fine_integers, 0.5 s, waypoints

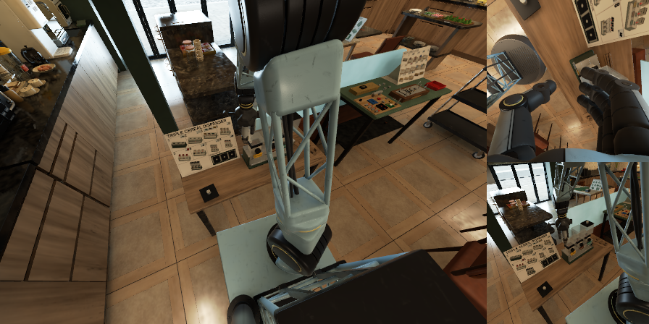R 591 -12 346, 2 -2 -100, 93 -37 3, 42, tips 0 -34 176, 30 31 178, 0 31 178, -30 31 178. Base. Camera 10 182 938, 57 -18 -80, -30 -96 0
59085,-1205,34557,25785,17401,137,4201,0,-3389,17576,3034,3122,17817,0,3142,17825,-3034,3119,17799,0,0,0

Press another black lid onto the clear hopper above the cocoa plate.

54327,12404,20433,25528,17731,281,4219,0,-3404,17570,3034,3133,17811,0,3199,17818,-3034,3130,17793,-2,-1,-2
